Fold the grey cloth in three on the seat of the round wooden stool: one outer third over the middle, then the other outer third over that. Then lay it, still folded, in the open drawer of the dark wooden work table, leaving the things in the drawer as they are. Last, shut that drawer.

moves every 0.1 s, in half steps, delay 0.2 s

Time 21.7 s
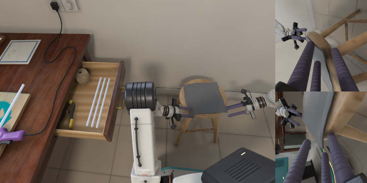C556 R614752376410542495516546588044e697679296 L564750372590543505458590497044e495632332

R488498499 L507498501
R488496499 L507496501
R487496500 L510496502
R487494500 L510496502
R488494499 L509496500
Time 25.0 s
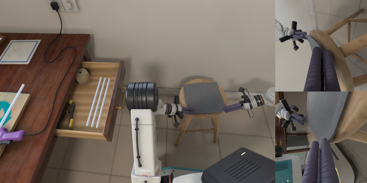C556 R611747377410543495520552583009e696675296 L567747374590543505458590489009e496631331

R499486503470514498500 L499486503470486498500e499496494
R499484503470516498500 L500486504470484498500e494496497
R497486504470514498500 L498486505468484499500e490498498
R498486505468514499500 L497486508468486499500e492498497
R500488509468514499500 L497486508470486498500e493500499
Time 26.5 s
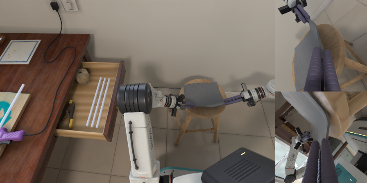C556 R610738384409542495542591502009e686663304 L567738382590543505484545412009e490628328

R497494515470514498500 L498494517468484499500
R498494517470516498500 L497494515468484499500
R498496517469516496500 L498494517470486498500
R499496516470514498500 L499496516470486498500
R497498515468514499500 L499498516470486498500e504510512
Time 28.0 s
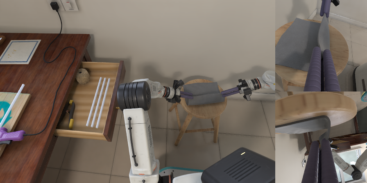C556 R609738398409542494527547416009e672661318 L566738396590543505525457413009e489634334

R498506514470514498500 L499506512468486499500e509514513
R499508512468514499500 L499506512470484498500e505514513
R498508510468516499500 L497506513470484498500e500514513
R498508510470516498500 L499506512470486498500e501516515
R498508510470514498500 L499508512470486498500e503516514
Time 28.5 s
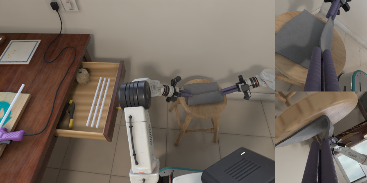C556 R609740403409542495515519403009e669662322 L566740400590542505535433435009e489637337

R498508510470514498500 L500510509468484499500e503516514
R499510507470516498500 L499510507468484499500e502516512
R498510505468516499500 L499508507470484498500e502514512
R498510505468514499500 L498510505470486498500e502514512
R499508503471512497500 L497510504472486499500
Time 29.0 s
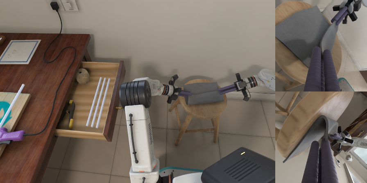C556 R609743405409542495499485401009e666664325 L566743403590542505541415467009e490640339

R498508501476512497500 L496508502477488499500
R500504500483510498500 L497504499481492498500
R500504500488506499500 L500504500486494498500
R500502500494502501500
hold
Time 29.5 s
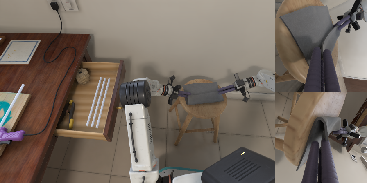C556 R609745406409542495489466407009e664665326 L565745404591542505542410489009e489642341

hold
hold
R500498500497502499500 L499498498497498499500
R500500500490506498500 L499500498491496500500
R500500500486506498500 L500502500487494500500
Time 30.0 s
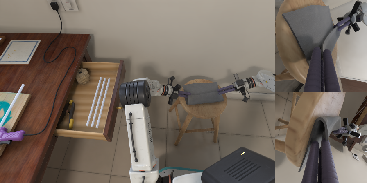C556 R609746406409542495488463408009e664666327 L565746404591542505542410492009e489642341

R499500498486506498500 L500502500486494498500
R497502499488506499500 L498500501488494499500
L498500501
R499500498
R500500500 L501502497
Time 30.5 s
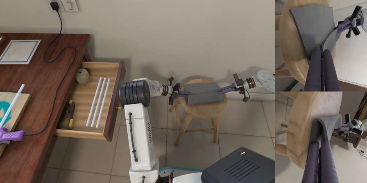C556 R609747406409542495484454413009e663666327 L565746404590542505542409503009e489643341

R499502498
R499502498 L499500498
R500502500 L498500501
R499500503 L499502503
R499500503 L500502504
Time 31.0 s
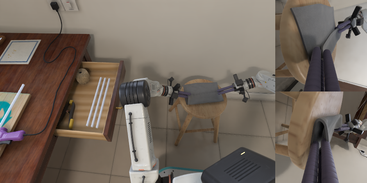C556 R609748407409542495484454413009e663666327 L565747404590542505542409503009e489643342

R500502504 L500500504
R498502505 L500500504
R498500505 L498502505
R498500505 L498502505
R498502505 L499502507
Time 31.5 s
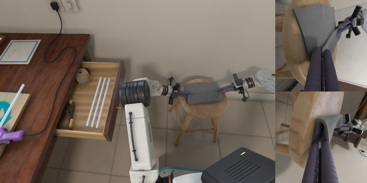C556 R609748408409542495484454413009e663668328 L565748406590542505542409502009e489645343

R500502504 L499502507
R500500504
L499500503
hold
hold
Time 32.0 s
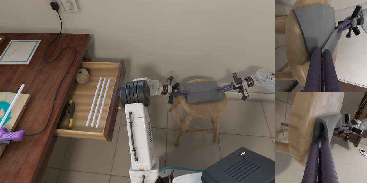C556 R609748410409542495484454413009e662669329 L565748407591542505542409503009e489645343

hold
R500502500
R501500502 L499500503
R500500504 L498500505
R500502504502500499500 L498500505
R498502505 L498500505
R498500505 L499500507
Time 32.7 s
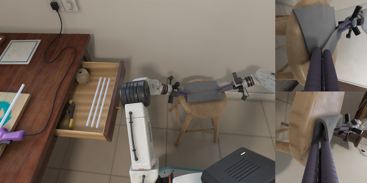C556 R609748411409542495484455412009e662670330 L565748408591542505542409503009e489646344

R499500507 L499502507
R501500506 L500500504
R500500504 L500500504
R499500503 L498502505
R499500503
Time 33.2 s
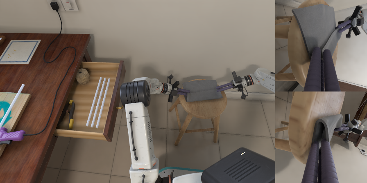C556 R609748412409542495484455412009e661671331 L565748410591542505542409503009e489647344

hold
L500500500
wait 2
R499498498500500500514 L500498500500500500514
R499496498500500500509 L500494500500500500509
R499494498 L499494498
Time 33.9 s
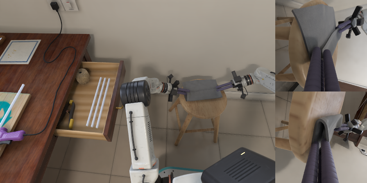C556 R609748413409542495484455412009e661672331 L565748411591542505542409503009e489647345

R501494497 L499492498
R502498499
R502496499 L497496499
R506496499499500498494 L493498499
R512496498 L487496497
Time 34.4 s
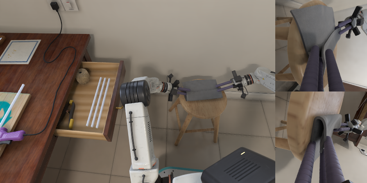C556 R609747413409542495484455412019e661671331 L565747411591542505542409503018e489646344

R516496501 L483496498
R519496502 L479496498
R521496501 L479496498
R521496498 L476496497
R522496500500500500505 L476496497
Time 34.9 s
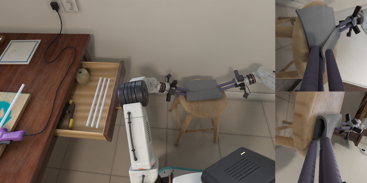C556 R613746413410543495484454412016e662672330 L561747410591542505542409503018e486646343

R521494501 L477496499
R516494501 L481496498e500502500
R513496500500500500497 L486496498e503500501
hold
hold
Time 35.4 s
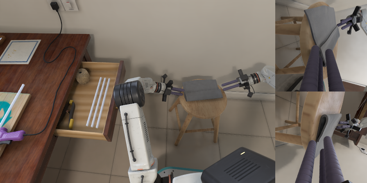C556 R618746414410543495484454413021e664674330 L555746410591542505542409503018e483645342

R499498498
hold
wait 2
R501496502506500499500 L496496502505502502504
R501494506511498499503 L495494507512504501500
R504494512515496499500 L494492514516506501500
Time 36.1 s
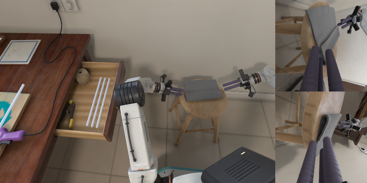C556 R619746414410543495484455412018e664674330 L554746410590542505542409502018e483645342

R506494515521496498506 L494492519521510501504
R506494520526496498500 L495492521526512502500
R503494523529496499503 L493494522530514501503
R502496526530496498500 L494494523530514501500
R501498524529494496504 L495498525530514502503
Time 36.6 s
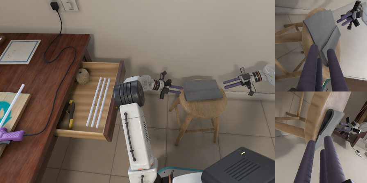C556 R621744418410544500486473405027e664674330 L553744415590543505543412481028e482647344

R500498522529494496500 L497498524530514502500e509518513
R498500521530496498503 L499500523530512501503e509520513
R497502520530496498500 L500500522530512502500
R496502518530496498503 L502502521530514502504
R494504519530496498500 L507504521530514502500
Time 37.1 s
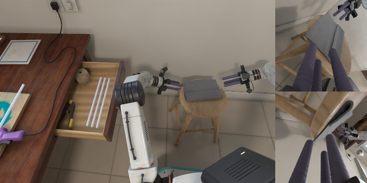C556 R621745425411546508491501400034e664676330 L552744422591542505539422451034e483651346

R491506518529494496503 L507506521530514501503
R490510516529494496500 L507508519530514501500
R488510515529496499500 L506508520530512502500
R489510513526496498500 L509508518528512501500
R490508512523496497504 L508508516523510501503
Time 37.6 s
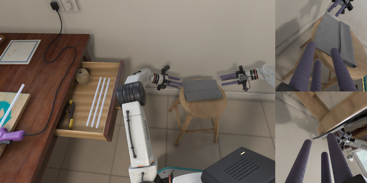C556 R618748431412544517497532405040e664678331 L554747429590542505531443424041e484657350

R491506509518498500500 L506508511516508501500
R494504505512500501500 L504504507512504501500e511514508
R496500502506500499500 L502502504507502501500e510508506
L502498499e505506504
Le502506504
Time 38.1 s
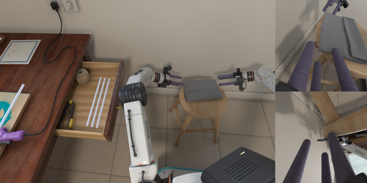C556 R616750433412542522500545411044e664679331 L556749432590542505526455415044e486660352

R499498498 L499498498
hold
R495498498 L504498498
R490498498 L508498498
R487498500 L511498499
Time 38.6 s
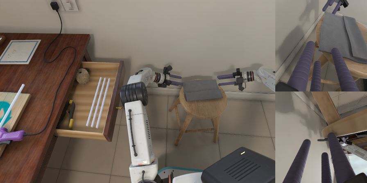C556 R616750433412542522500545411044e664679331 L556749432590542505526455415044e486660352

R487498500 L511500499
R488500499 L512500498
R489500501 L512498498
R489498501 L511498499
R488498499 L511498499
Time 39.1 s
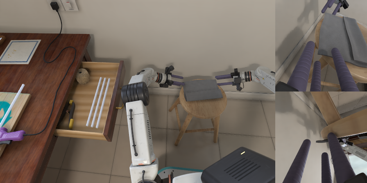C556 R613750434412542522500545411044e663678332 L559749431590542505526455415044e488660352

R486498498 L511498499
R487498500 L511498499
R488498499 L511498499
R488500499e488502506 L510498497
R488498499 L510498497
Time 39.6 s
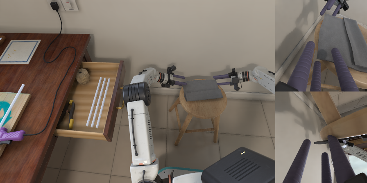C556 R609750434412542522500545411044e662678332 L563749431590542505526455415044e489660352

R488498499 L509498500
R488500499 L509498500
R487500500 L511498499
R487498500 L511498499
L508500498
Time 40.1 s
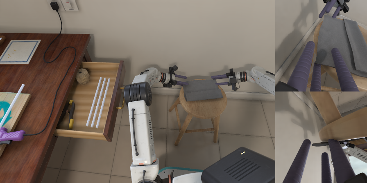C556 R606751435412542522500545411044e660677333 L565749431590542505526455415044e491661352

R497498499 L504500498
hold
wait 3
R501496497500500500496 L496496497499500498496
R502494499500500500489 L491494500499500498490
R504490498 L491494500
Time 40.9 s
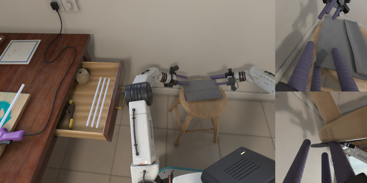C556 R605751435412542522500545411043e659677333 L566749432591542505526455415044e491661352

R504488498500500500494 L495492498500500500493
R505490497 L495492498
R503492496500500500494 L496492500500500500494
R503492496 L497492499
R503492496500500500495 L497492499502500499496
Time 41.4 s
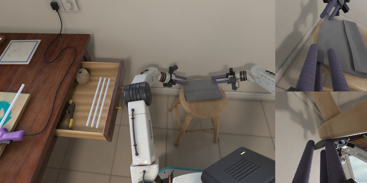C556 R607749434412542522500545411023e660676333 L564748432591542505526454415022e490660352

R503490496
R501490497500500500496 L498494496500500500497e509500500
R500490496 L502492495
R497490495502500499497 L503492492500500500497
L504496491
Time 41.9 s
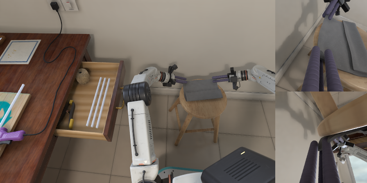C556 R607747434412542522500545411012e660675332 L564747431591542505526455415014e490659351

R498496496500500500500 L505496493
hold
R498498496 L501498497
R499498498500500500495 L499498498500500500495
R501500497500500500495 L499498498500500500495
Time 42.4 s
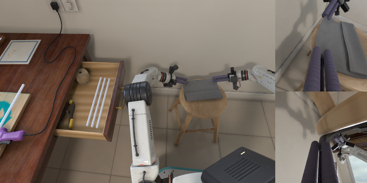C556 R607746433412542522500545411010e661674332 L565746430591542505526455415011e491658351

R501500497500500500495 L499500498500500500495
L499500498500500500495
L499498498500500500495
hold
hold
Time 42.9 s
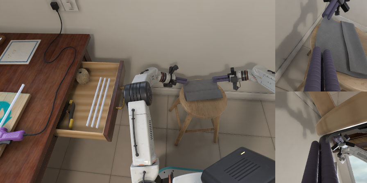C556 R607747433412542522500545411009e661674332 L565746430591542505526454415009e491658351

hold
R499496498506496499500 L499496498507502501500
R499494498512494498500 L499494498514506502500
R499490498521490496500 L501490497521510501500
R500488496527486495500 L501488497527514500500
R500486496529486496500 L500488496529514499500
R500486496530486498500 L500488496530514498500
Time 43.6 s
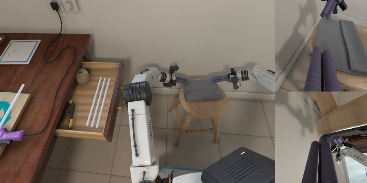C556 R607745433412542521508558419009e662674331 L565745430591542505520468407009e490657351

R499486494530484498500 L499486494530512498500
R500488491530484498500 L498486492530512498500e496500500
R501488488531484500500 L499486489532514497500e497502499
R501488488530484501500 L502488490531514495500e492504502
R499486489530482501500 L502488490531512495500e488504502
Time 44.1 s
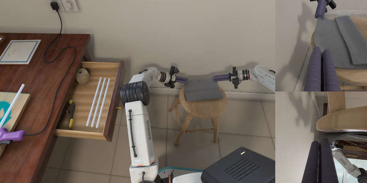C556 R607742431409537520519578441009e665675330 L565742428592538505507497400009e487656350

R501486488532482501500 L498488488531512495500e487504500
R500490487533484503500 L500488487531512495500
R499490485531484504500 L502488486531510495500
R498488483530484502500 L501490484531510495500
R502490483532484501500 L499490485531510495500
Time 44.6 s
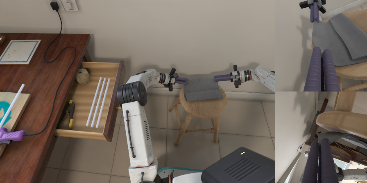C556 R607740428406531516525591467009e668679329 L565739425594533505497524403009e483655349

R500490482532484501500 L501492484531512495500
R500492482530482502500 L501492484531510495500e494504501
R500492482530482502500 L500492482530510498500
R501494479532484501500 L500492482530508498500
R501492479532484501500 L500492482532508497500
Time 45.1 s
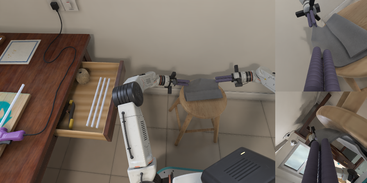C556 R607738424404526509526597500009e670682328 L565737421596527505490552415009e480654348

R499494480530484502500 L502492481533510499500
R499496480531484500500e497508504 L502492481531510500500
R500496478531484500500e497504504 L501494479531508500500
R500496478531482500500 L501496479532508501500
R502498479532482497500 L501498479532508501500
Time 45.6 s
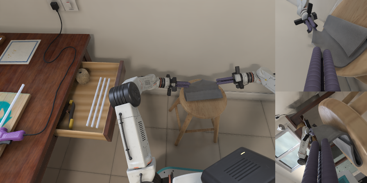C556 R607737418403523502522591536009e672683327 L565736416597524505484577438009e476653346

R502498479532484497500 L502500481531508504500e503492496
R501496479532484497500 L499500480531508504500e507490496
R501498479531482495500 L501500479532510506500
R499500480531482495500 L501502479532510506500
R499500480531482495500 L500500482531508507500
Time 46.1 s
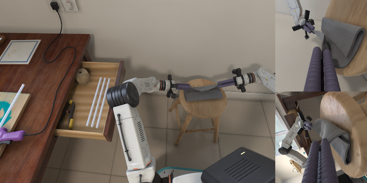C556 R608737414404526494517576562009e673682326 L566736411597525505478590463009e476650344

R502500481530482493500 L500502482531508507500
R502502481532482492500 L502502481531510509500
R500504482532480492500 L502504481531510509500e513488495
R500504482532480492500 L501504484531510509500e515488494
R500506482530480493500 L499504485530512509500e513490495
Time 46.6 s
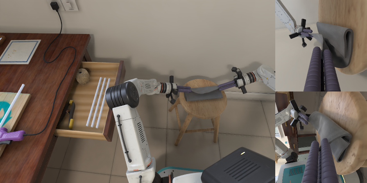C556 R608738408408536486507550586009e673680325 L566737406595531505469595497009e477645341

R501504484531480495500 L500504487530512509500e512490496
R501504484531480495500 L502506486530510509500e512492498
R502506486530480493500 L502508486530512509500e513492495
R500506487531480495500 L500506487530512509500e513492495
R501508488531480495500 L499506489530512509500e512494498
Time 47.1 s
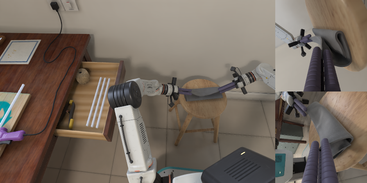C556 R608740404413546481491522597009e674677324 L566740402593537505463589528009e480642339

R502508490529480496500 L501508488531514509500e512496501
R502508490529480496500 L499508489531514507500e512498501
R500508491529480499500 L500508491529514508500
R501506493528480501500 L501508493529514508500
R499508494528480501500 L500508496528514506500
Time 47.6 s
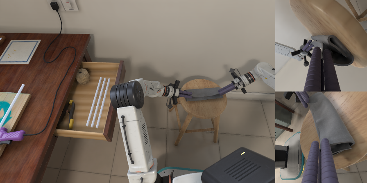C556 R609743402418554479472495596009e675676323 L566742399590543505462574556009e483640338

R499506494522484500500 L498506496522510504500
R500502496513490500500 L498504496516506501500
R499500498507494501500 L501500497509504500500
hold
hold
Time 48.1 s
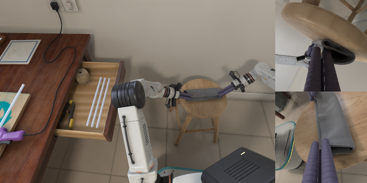C556 R609745401421557478460478589009e675677322 L566744399589545505465561572009e483640338

hold
R499498498503498501500 L498500496503502501500
R500502496510494502500 L499502494512506501500
R501504493515490503500 L499504494516508501500
R501506493515488503500 L501504493517508502500
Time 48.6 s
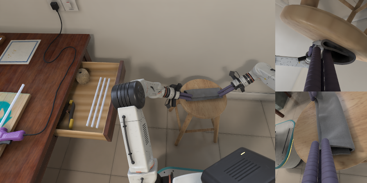C556 R609745401421557478458475587009e676677322 L566744398589545505467558575009e483640338

R500506496513492503500 L499504494514506502500
R499502498507496501500 L498502496507504501500
R499500498 L499502498
R499500498
R499500498
